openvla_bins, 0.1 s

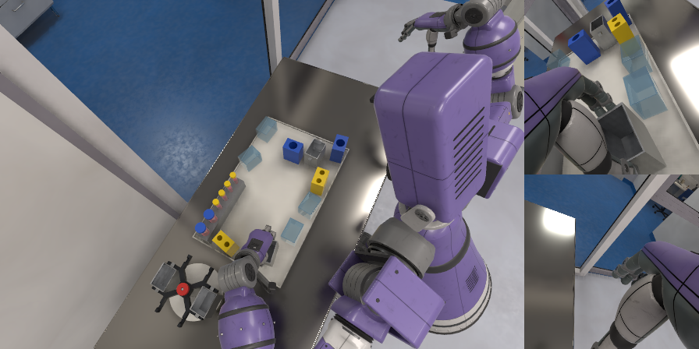R 487 -400 943, 11 40 91, -56 -73 39, 96, tips 15 -12 123, 21 106 124, 4 106 125, -12 107 122. L 11 226 897, 10 41 91, -32 88 -36, 64, tips 15 -8 125, 24 -87 126, 6 -88 125, -10 -41 57. Base. Camera 1030, -11 -40 -91

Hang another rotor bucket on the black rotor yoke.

128 128 128 128 128 128 255 128 128 128 128 128 128 128 128 128 128 128 128 113 124 113 126 119 109 131 128 128 128 128 128 128 128 128 128 128 128 128 128 128 128
